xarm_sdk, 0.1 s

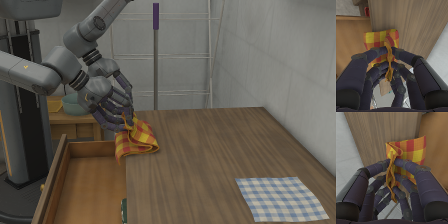R 744 -139 870, 43 55 -72, -54 -48 -69, 2, tips 22 -7 176, 22 14 176, -22 11 176, -22 -10 176. L 684 -79 883, 50 26 -83, 56 63 54, 1, tips 22 2 176, 22 -18 176, -22 -17 176, -22 4 177. Camera 1467 -866 1314, -57 73 -38, 79 62 1
right.set_servo_cartesian([743.8, -139.1, 870.4, -136.0, 5.1, -43.2])
right.set_gripper_position(12)
right.move_thumb(21.7, -7.5, 176.2)
right.move_index(22.1, 13.8, 176.0)
right.move_middle(-22.1, 10.5, 176.2)
right.move_ring(-22.1, -10.4, 176.1)
left.set_servo_cartesian([684.0, -79.3, 883.3, 147.0, 9.8, 131.7])
left.set_gripper_position(6)
left.move_thumb(21.7, 2.1, 176.0)
left.move_index(22.1, -18.1, 176.3)
left.move_middle(-22.1, -17.2, 176.2)
left.move_ring(-22.1, 3.9, 176.8)

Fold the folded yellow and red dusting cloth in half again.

right.set_servo_cartesian([751.6, -136.1, 906.1, -136.2, 5.6, -43.1])
right.set_gripper_position(0)
right.move_thumb(21.9, 27.4, 153.9)
right.move_index(22.1, -35.1, 143.3)
right.move_middle(-22.1, -37.7, 142.1)
right.move_ring(-22.1, 36.9, 142.4)
left.set_servo_cartesian([692.3, -68.0, 910.7, 149.4, 9.6, 132.1])
left.set_gripper_position(0)
left.move_thumb(21.8, -31.9, 152.7)
left.move_index(22.1, 30.6, 144.7)
left.move_middle(-22.1, 33.0, 144.0)
left.move_ring(-22.1, -43.8, 139.3)
